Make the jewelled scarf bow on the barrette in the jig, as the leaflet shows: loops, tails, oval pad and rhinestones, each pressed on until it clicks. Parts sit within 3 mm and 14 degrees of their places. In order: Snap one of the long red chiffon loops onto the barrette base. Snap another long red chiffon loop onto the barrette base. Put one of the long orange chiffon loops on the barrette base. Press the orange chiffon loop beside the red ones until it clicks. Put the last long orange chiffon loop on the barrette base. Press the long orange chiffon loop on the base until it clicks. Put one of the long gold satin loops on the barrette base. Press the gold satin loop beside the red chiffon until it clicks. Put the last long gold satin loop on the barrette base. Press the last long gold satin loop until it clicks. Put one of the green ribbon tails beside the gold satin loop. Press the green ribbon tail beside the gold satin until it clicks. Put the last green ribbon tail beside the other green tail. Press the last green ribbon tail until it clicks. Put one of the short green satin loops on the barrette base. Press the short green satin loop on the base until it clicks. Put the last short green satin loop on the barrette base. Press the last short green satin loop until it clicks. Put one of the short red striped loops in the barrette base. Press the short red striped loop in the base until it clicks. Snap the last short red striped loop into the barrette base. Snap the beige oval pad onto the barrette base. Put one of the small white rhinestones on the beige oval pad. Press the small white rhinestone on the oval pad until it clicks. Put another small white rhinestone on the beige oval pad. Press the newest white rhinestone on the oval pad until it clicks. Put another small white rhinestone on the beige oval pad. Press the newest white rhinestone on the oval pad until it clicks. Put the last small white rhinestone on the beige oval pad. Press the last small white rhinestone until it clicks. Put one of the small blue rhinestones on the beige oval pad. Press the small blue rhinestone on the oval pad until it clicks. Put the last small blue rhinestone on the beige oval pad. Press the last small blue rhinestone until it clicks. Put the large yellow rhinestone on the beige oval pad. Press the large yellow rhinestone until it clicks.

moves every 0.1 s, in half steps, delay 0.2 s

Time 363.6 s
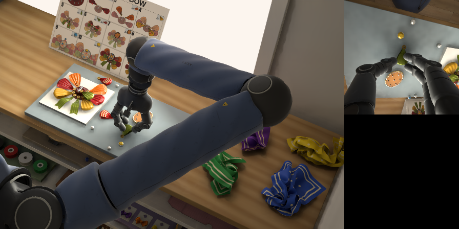C547 R499836560487599507408486536017t500477677i515514679m485518678e576716476

R489464507500476500500
R486466511500474498500
R486474511500476498500
R488480509500480500500
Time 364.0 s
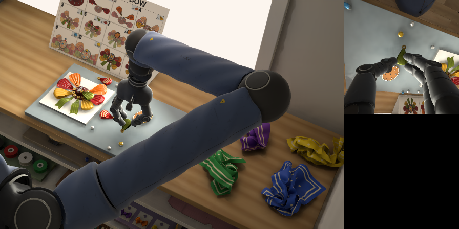C547 R497830562487599505403486521016t500477677i515514679m485518678e573711477

R491486506500488500500
R494494501
hold
hold
